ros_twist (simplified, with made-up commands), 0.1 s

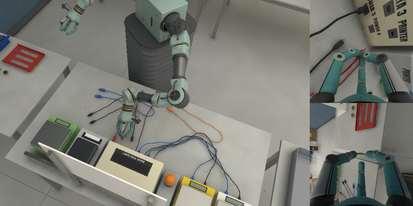R 502 -334 224, 74 0 -67, -67 0 -74, 27, tips 0 -21 146, 19 11 147, -18 11 147. L 524 417 59, 51 49 -71, 51 49 70, 5, tips 0 5 145, 11 -5 146, -13 -6 146. Base. Camera 745 966 1369, -32 -41 -85, -83 55 5

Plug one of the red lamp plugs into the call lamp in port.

right_twist: {linear: {x: 0.000, y: 0.000, z: 0.000}, angular: {x: 0.00, y: 0.00, z: 0.00}}
right_gripper: {position: 0.027}
right_thumb: {thumb_x: 0.000, thumb_y: 0.000, thumb_z: 0.000}
right_index: {index_x: 0.000, index_y: 0.000, index_z: 0.000}
right_middle: {middle_x: 0.000, middle_y: 0.000, middle_z: 0.000}
left_twist: {linear: {x: 0.000, y: 0.000, z: 0.000}, angular: {x: 0.00, y: 0.00, z: 0.00}}
left_gripper: {position: 0.000}
left_thumb: {thumb_x: 0.000, thumb_y: -0.014, thumb_z: -0.009}
left_index: {index_x: -0.011, index_y: 0.010, index_z: -0.011}
left_middle: {middle_x: 0.011, middle_y: 0.010, middle_z: -0.010}
cmd_vel: {linear: {x: 0.000, y: 0.000}, angular: {z: 0.00}}
